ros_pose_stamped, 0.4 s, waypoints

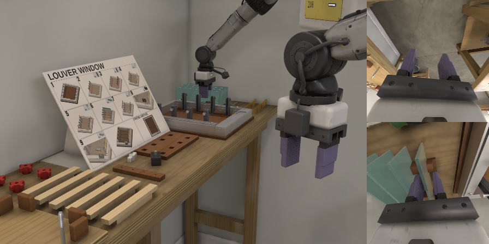R 252 -744 60, 0 0 -100, 56 83 0, 24. L 266 400 200, 0 1 -100, -57 82 1, 52. Base. Camera 527 1003 453, -10 -95 -28, -99 10 0
right_pose: {position: {x: 0.2522, y: -0.7440, z: 0.0597}, orientation: {x: -0.292, y: -0.957, z: 0.000, w: 0.002}}
right_gripper: {position: 0.0237}
left_pose: {position: {x: 0.2657, y: 0.4004, z: 0.2002}, orientation: {x: -0.301, y: 0.953, z: 0.004, w: 0.002}}
left_gripper: {position: 0.0521}
base: {forward: 0.0000, left: 0.0000, turn_left: 0.000}

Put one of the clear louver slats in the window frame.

right_pose: {position: {x: 0.2520, y: -0.7443, z: 0.0600}, orientation: {x: -0.292, y: -0.956, z: 0.000, w: 0.002}}
right_gripper: {position: 0.0167}
left_pose: {position: {x: 0.2657, y: 0.4004, z: 0.2003}, orientation: {x: -0.301, y: 0.953, z: 0.004, w: 0.002}}
base: {forward: 0.0001, left: 0.0001, turn_left: 0.000}
